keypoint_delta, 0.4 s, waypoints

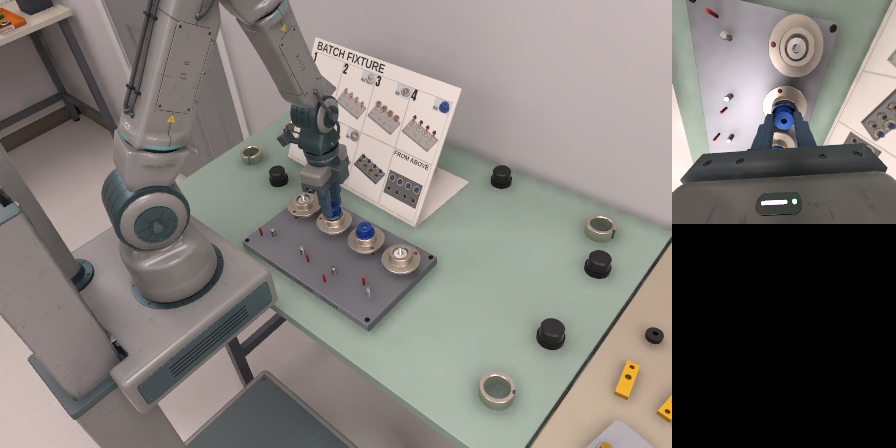R -104 767 876, 1 100 -1, 47 1 88, 27. Base. Camera 850, -8 68 73, 99 12 0

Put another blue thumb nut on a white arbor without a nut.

R500506500512501524486500475
